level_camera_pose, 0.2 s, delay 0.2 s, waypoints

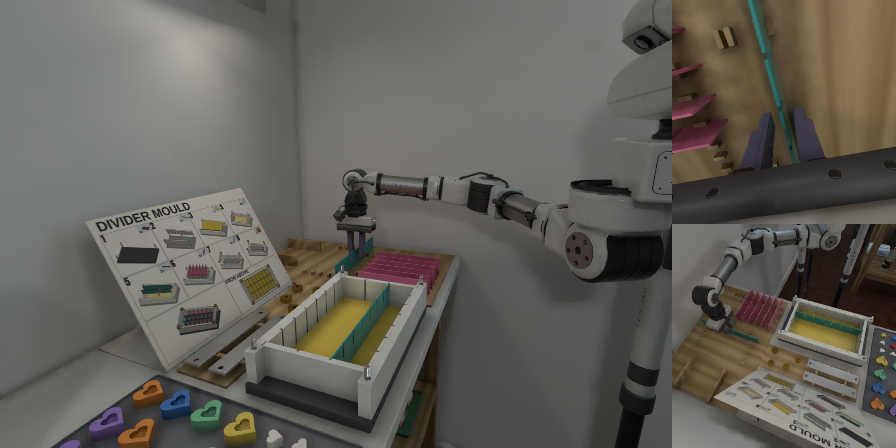R 54 358 1078, 0 100 0, -91 0 42, 22. Base. Camera 397, -1 24 97, 100 3 0
R514590520500600500409500542022 B500500500

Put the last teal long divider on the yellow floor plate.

R513592519499600499409500542020
